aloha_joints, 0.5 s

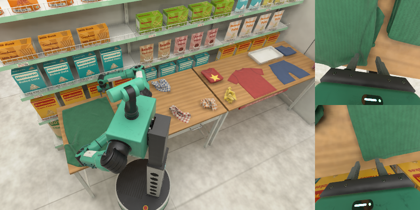R joints 43 65 -63 80 73 -67 64, 561 -546 859, 6 0 -100, 77 64 4, 48. L joints 46 -9 -107 106 -134 97 70, 189 -156 861, 3 2 -100, -76 -64 -4, 52. Torso joints 768. Base. Camera -222 634 2359, 13 -62 -77, -97 -25 4
[0.811, -0.151, -1.866, 1.853, -2.346, 1.686, 1.216, 0.47, 0.743, 1.130, -1.091, 1.397, 1.269, -1.176, 1.116, 0.43, 0.768, 0.000, 0.000, 0.000]

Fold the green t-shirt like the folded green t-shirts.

[0.781, -0.145, -1.919, 1.781, -2.394, 1.621, 1.197, 0.47, 0.735, 1.087, -1.137, 1.304, 1.312, -1.115, 1.056, 0.43, 0.766, 0.000, 0.000, 0.000]
